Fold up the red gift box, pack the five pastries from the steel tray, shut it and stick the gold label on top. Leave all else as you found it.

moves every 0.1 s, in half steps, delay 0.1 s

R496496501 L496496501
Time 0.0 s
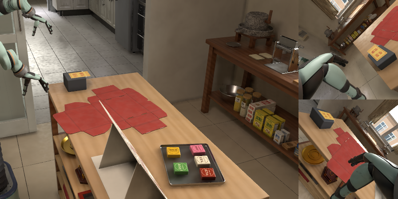C527 R376677602500600500585500552081t513490603i518589604m503589605e311579572 L356643719500600500414500448081t513510603i518411604m503410605e289618763

B501501499
B502503497
B503506494
L497498503 B506510492
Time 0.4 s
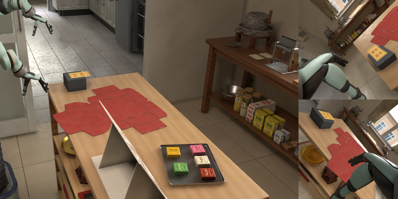C527 R376677602500600500586500551081t513490603i518589604m503589605e311579572 L356643719500600500414500449081t513510603i518411604m503410605e289618763

B508514489
B510517486
B512519483
B513522480
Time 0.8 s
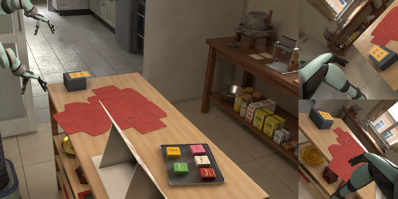C527 R374677606500600500588500548081t513490603i518589604m503589605e308579577 L358643723500600500412500452081t513510603i518411604m503410605e293618769

B515526477
B517529475
R497496503 B519531473
B521534470
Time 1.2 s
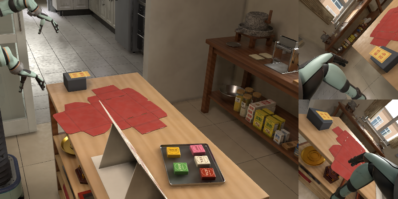C527 R369677610500600500591500542081t513490603i518589604m503589605e302579586 L363643728500600500409500459081t513510603i518411604m503410605e301618778

B523537467
B524540465
B526542463
B528544461
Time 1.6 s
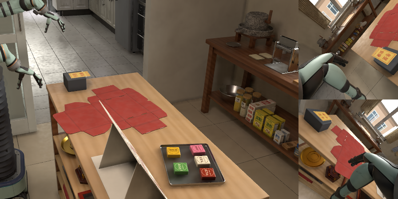C527 R364677617500600500595500532081t513490603i518589604m503589605e295579600 L370643735500600500405500468081t513510603i518411604m503410605e313618791

B529546459
B530548457
B531551455
B533552454
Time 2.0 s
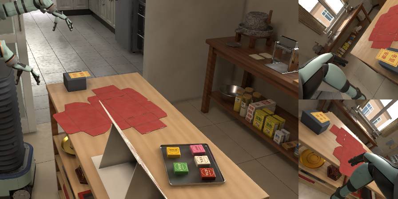C527 R359677627500600500598500519081t513490603i518589604m503589605e289579618 L380643744500600500402500481081t513510603i518411604m503410605e331618806

B534554452
B535556451
B536557449
B537558448
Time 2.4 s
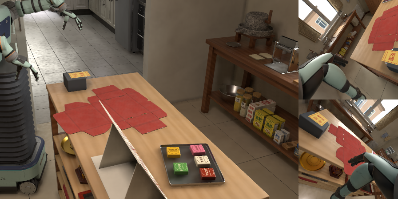C527 R355677640500600500600500504081t513490603i518589604m503589605e284579641 L393643752500600500400500496081t513510603i518411604m503410605e353618821

B538559448
B539560447
B539561445
B539562445
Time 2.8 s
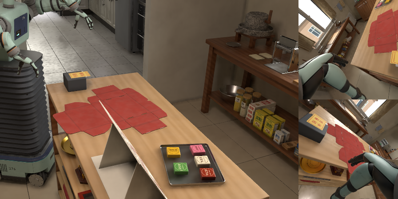C527 R352677654500600500599500488081t513490603i518589604m503589605e282580667 L409643758500600500401500512081t513510603i518411604m503410605e380618832

B540562445
B540562444
B540562444
B540562444
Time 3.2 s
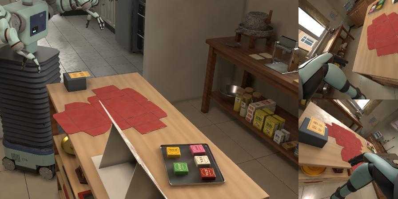C527 R352677669500600500596500471081t513490603i518589604m503589605e285580693 L425643762500600500404500529081t513510603i518411604m503410605e410618840

B540562445
B540562445
B540562445
B539561446
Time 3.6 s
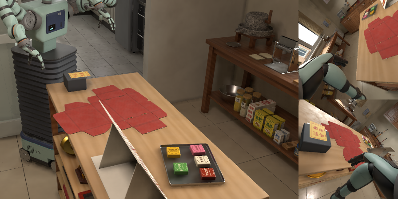C527 R354677683500600500589500455081t513490603i518589604m503589605e293580719 L443643762500600500411500546081t513510603i518411604m503410605e441618842

B538560447
B537559447
B537557448
B536556450
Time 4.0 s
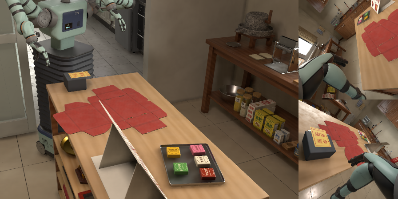C527 R359677697500600500580500440081t513490603i518589604m503589605e305580743 L459643760500600500420500560081t513510603i518411604m503410605e471618839

B535555452
B534554452
B533552454
B531550456
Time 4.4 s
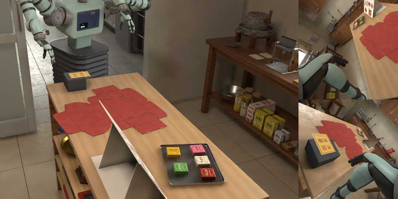C527 R366677708500600500570500429081t513490603i518589604m503589605e319580762 L474643756500600500430500571081t513510603i518411604m503410605e498618831

B530548457
B529545459
B527543462
B525541464
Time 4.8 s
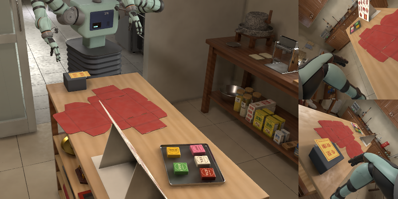C527 R372677718500600500561500420081t513490603i518589604m503589605e333579777 L486643750500600500440500580081t513510603i518411604m503410605e520618822

B524539466
B522536468
B520533471
B519531473
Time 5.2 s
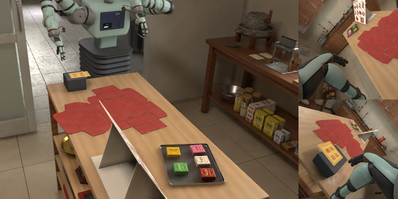C527 R378677724500600500552500415081t513490603i518589604m503589605e346579788 L495643745500600500448500586081t513510603i518411604m503410605e537618812

B517528475
B515525478
B513522481
B511519484
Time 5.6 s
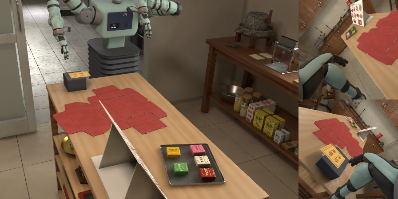C527 R383677728500600500546500411081t513490603i518589604m503589605e356579795 L501643740500600500455500589081t513510603i518411604m503410605e548618804

B509515487
B507512489
B505509492
B504506495
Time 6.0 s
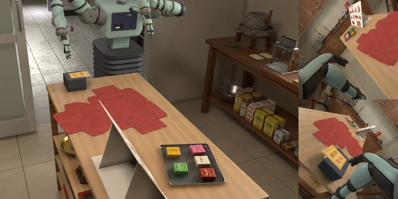C527 R386677730500600500542500409081t513490603i518589604m503589605e362579798 L504643738500600500458500591081t513510603i518411604m503410605e554618799

hold
B500502497
B500505492
B500509485
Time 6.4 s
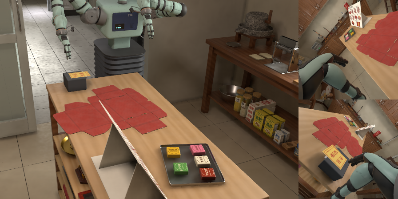C527 R386678731500600500541500409081t513490603i518589604m503589605e363579799 L504643737500600500459500591081t513510603i518411604m503410605e556618798

B500513478
R506494504 B500517472
B501521466
B501525460
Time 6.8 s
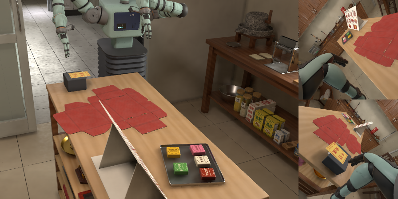C527 R383677739500600500534500406081t513490603i518589604m503589605e366579808 L501643736500600500466500594081t513510603i518411604m503410605e557618794

B501528454
B501531449
B502534444
B502538439
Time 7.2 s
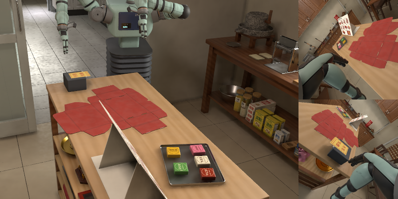C527 R379677756500600500520500402081t513490603i518589604m503589605e372579825 L496643735500600500480500598081t513510603i518411604m503410605e560618785

B502541434
B503542430
B503544427
B503546424
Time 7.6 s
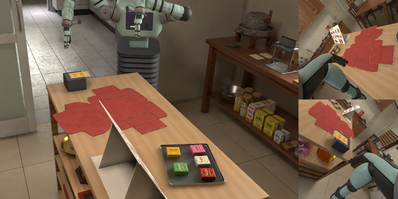C527 R379677780500600500499500400081t513490603i518589604m503589605e385579848 L488643736500600500501500600081t513510603i518411604m503410605e561618771

B503548422
B504549420
B504550419
B504550418
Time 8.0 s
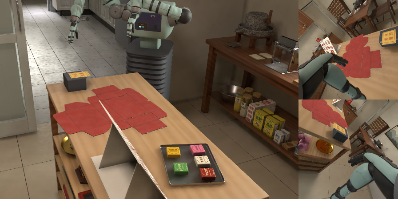C527 R384677808500600500474500403081t513490603i518589604m503589605e406579872 L479643738500600500526500597081t513510603i518411604m503410605e558618754

B504550418
B503550418
B503550419
B504549420
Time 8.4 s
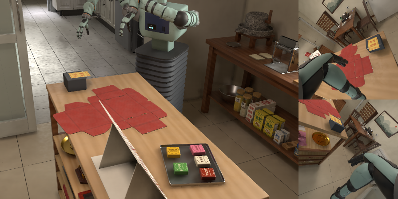C527 R396677834500600500451500413081t513490603i518589604m503589605e434579890 L471643742500600500549500587081t513510603i518411604m503410605e552618738

B504547422
B503546425
B503544428
B503542431
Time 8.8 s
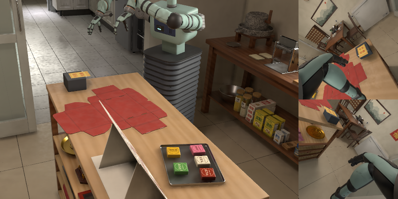C527 R414677855500600500431500427081t513490603i518589604m503589605e465580901 L465643748500600500569500573081t513510603i518411604m503410605e542618725

B502540435
B502537439
B502534444
B501531450
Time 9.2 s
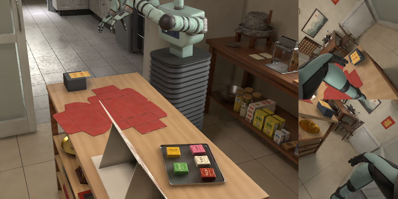C527 R432677869500600500418500442081t513490603i518589604m503589605e491580904 L461643754500600500582500558081t513510603i518411604m503410605e531618716

B501528455
B501524461
B501520467
B501516473
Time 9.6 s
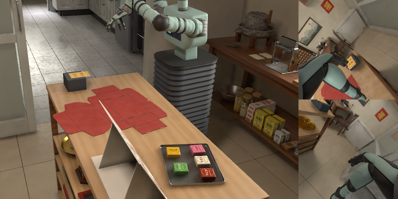C527 R445677876500600500411500454081t513490603i518589604m503589605e510580903 L458643758500600500589500546081t513510603i518411604m503410605e523618711

B500513479
B500509486
B500504493
hold
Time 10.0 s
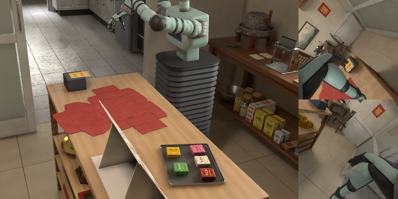C527 R451677878500600500409500459081t513490603i518589604m503589605e519580901 L458643760500600500591500541081t513510603i518411604m503410605e518618709

hold
hold
hold
hold
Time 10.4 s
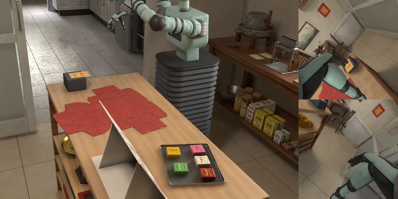C527 R451678879500600500409500459081t513490603i518589604m503589605e520579901 L457643761500600500591500541081t513510603i518411604m503410605e518618709

B500501500
B501506502
B503515505
B506526507
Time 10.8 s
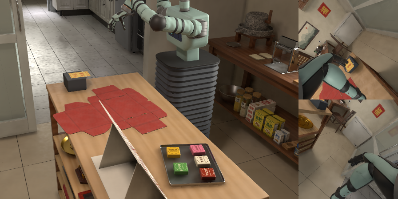C527 R451678877500600500409500458081t513490603i518589604m503589605e520579900 L458643759500600499591500541081t513510603i518411604m503410605e519618707

B508536510
B510545514
B511552516
B512557517
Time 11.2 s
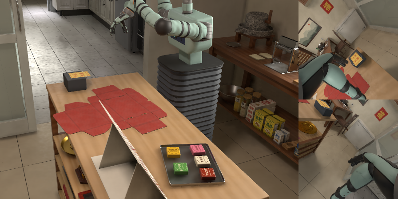C527 R453677854500600500411500455081t513490603i518589604m503589605e520579882 L464643736500600500589500545081t513510603i518411604m503410605e526618690

B513561518
B513563519
B513563519
B512561518
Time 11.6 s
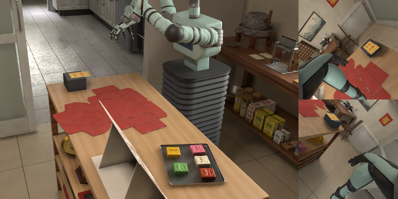C527 R457677820500600500413500450081t513490603i518589604m503589605e522579853 L474643703500600500587500550081t513510603i518411604m503410605e538618661

B511557517
B511551516
B509543513
B507534510
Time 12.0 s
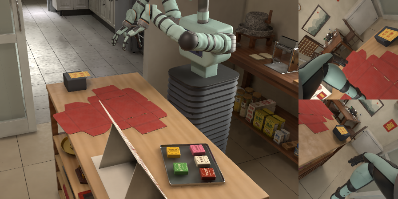C527 R462677789500600501416500446081t513490603i518589604m503589605e526579825 L486643673500600500584500554081t513510603i518411604m503410605e552618635

B505524507
B503513504
hold
hold
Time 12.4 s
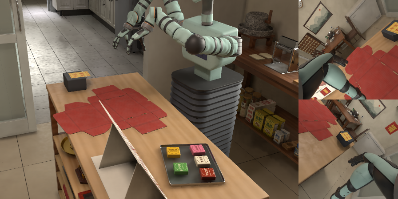C527 R465677778500600501417500444081t513490603i518589604m503589605e528579813 L491643663500600500583500556081t513510603i518411604m503410605e558618623

hold
hold
hold
hold
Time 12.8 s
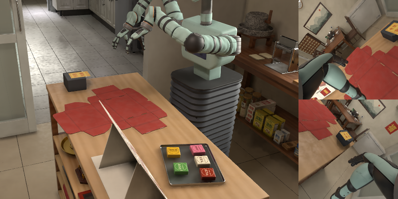C527 R464678780500600500417500444081t513490603i518589604m503589605e528579813 L490643665500600500583500556081t513510603i518411604m503410605e558618623

hold
hold
hold
hold
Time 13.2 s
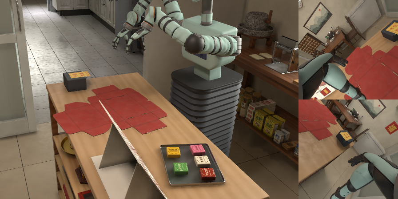C527 R464677780500600500417500444081t513490603i518589604m503589605e528579813 L490643664500600500583500556081t513510603i518411604m503410605e558618623

hold
Li499500500m500510501
Li497500500m500537490
Li496500500m501549469
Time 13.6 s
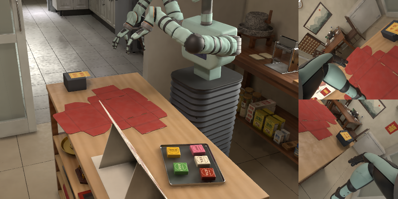C527 R464677779500600500417500444081t513490603i518589604m503589605e528579813 L490643664500600500583500556081t513510603i517411604m503417606e558618623

Li496500500m502537462
Lm501516471
Lm501504487
Lm500502494
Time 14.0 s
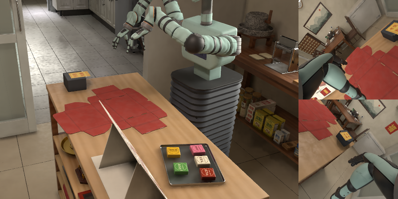C527 R464677780500600500417500444081t513490603i518589604m503589605e528579813 L490643664500600500583500556061t513510603i513412604m505462567e558618623

Lm500501496
hold
Ri498500500m500490501
Ri497500500m500464490
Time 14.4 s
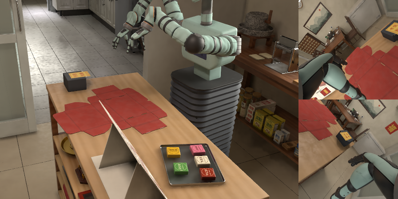C527 R464677780500600500417500444081t513490603i518589604m503589605e528579813 L490643664500600500583500556060t513511603i513412604m505464563e558618623

Ri496500500m501451469
Ri497500500m502463462
Rm501483471
hold
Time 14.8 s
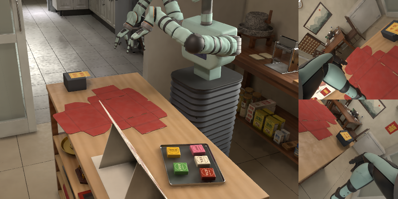C527 R464677780500600500417500444062t513490603i514589604m505539573e528579813 L490643664500600500583500556060t513511603i513412604m505464563e558618623

Rm500498494
Rm500500496
hold
R498500492499498503500
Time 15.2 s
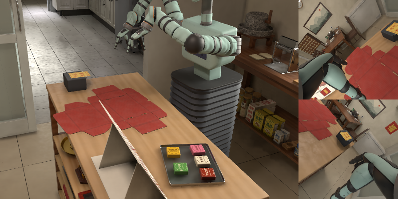C527 R464677780500600500417500444061t513489603i513589604m505537563e528579813 L490643664500600500583500556060t513511603i513412604m505464563e558618623

R487504481496494508500
R475510468491490511500
R466518454490486514500
R464524440490482516500e447578549
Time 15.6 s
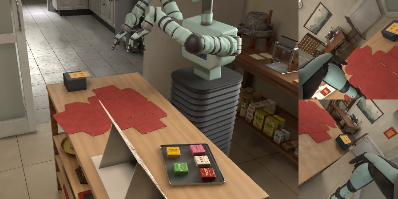C527 R459680774494600496421493440061t513489603i513589604m505537563e524584817 L490643664500600500583500556060t513511603i513412604m505464563e558618623

R467530424490480516500e439600551
R476536407494476513500e431616539
R488536390497470509500e422628519
R503534375497462505500e419630497
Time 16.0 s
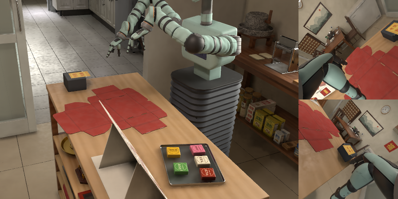C527 R452688756486598489433482428061t513489603i513589604m505537563e511604827 L490643664500600500583500556060t513511603i513412604m505464563e558618623

R521528365496456501500
R540520363497452499500
R557508366496446499500e435602443
R567498377494444500500e449594441
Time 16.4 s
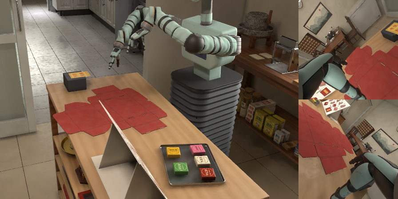C527 R458694726492598483462481410061t513489603i513589604m505537563e494631823 L490643664500600500583500556060t513511603i513412604m505464563e558618623

R566490399494450500500e461574443
R557484425492460501500e473552450
R543490450494472500500
R524492476496486499500
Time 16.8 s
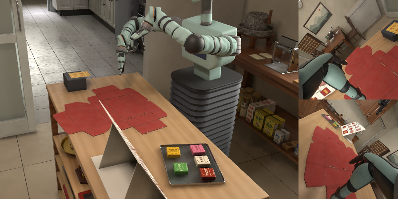C527 R470692706499597477494477403061t513489603i513589604m505537563e485647811 L490643664500600500583500556060t513511603i513412604m505464563e558618623

hold
R502496499
R502496499
hold
Rt500501500i500499500 L513510489501506502500t500499500i500501500
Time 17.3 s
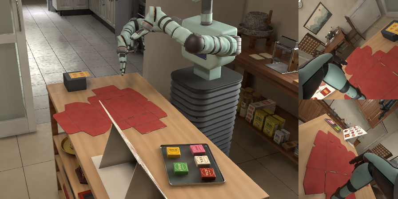C527 R472692704500597476498476403061t513489603i513589604m505537563e484648809 L490643664500600500583500556060t513511603i513412604m505464563e558618623

R502500499t500510503i500490503m500500499 L531538471500520506500t500492502i500508502m500500499
R504504499t500501500i499495501m501500500 L543560457499532509500t500499500i500501500m500499500
R503504497t500504501 L547566451499536509500t500496501i499500500
R504504499t500511502i500490502m500500499 L547566451499536509500t500487502i500507501m500500499e572608449
